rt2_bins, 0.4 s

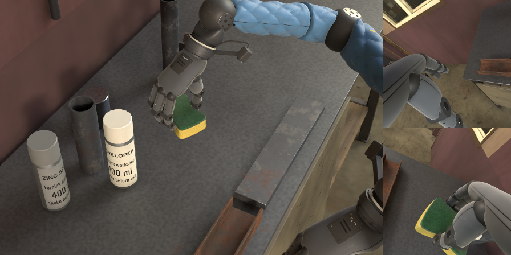R 435 -524 262, -1 0 -100, 94 34 0, 46, tips 17 14 124, 26 77 125, 6 75 125, -15 72 121. L 362 -58 339, 0 0 -100, -100 0 0, 96, tips 17 13 122, 29 -106 124, 6 -107 125, -18 -107 121. Camera 681 366 1097, -21 -70 -69, -96 29 0

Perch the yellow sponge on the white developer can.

0 128 127 129 128 128 128 173 128 128 128 128 128 128 128 128 128 128 128 128 128 128 128 128 128 128 0 128 128 128 128 128 128 128 128 128 128 128 128
